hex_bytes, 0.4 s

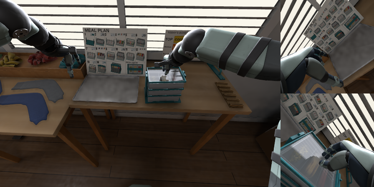R 126 340 482, 0 99 14, -5 -14 99, 12, tips 12 27 104, 19 51 105, 5 51 105, -8 34 56. L -273 282 419, -1 100 -1, 5 -1 -100, 58, tips 13 9 103, 13 -87 104, 5 -36 62, -8 -34 55. Base. Head 3 46. Camera 513, 0 72 69, 100 0 0

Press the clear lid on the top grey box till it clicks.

7F77FD81A800800800DAC8008008008008008008008008008008008008078087FA800800800480800800800800800800800800800800800800800800800800800
